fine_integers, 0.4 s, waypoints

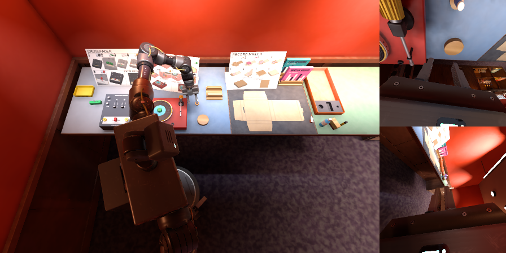R 222 -174 155, 91 41 -6, 6 2 100, 10. L 395 457 160, 0 -48 -88, 91 -36 19, 46. Base. Camera 139 -187 1273, 14 39 -91, 94 -35 -1
22229,-17360,15455,10183,15657,14754,1001,39455,45737,15998,22652,14683,-3743,4568,0,0,0

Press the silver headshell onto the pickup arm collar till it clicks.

22215,-17350,15461,10175,15658,14754,1001,45884,34522,11900,22756,14995,-4487,4568,0,0,-1
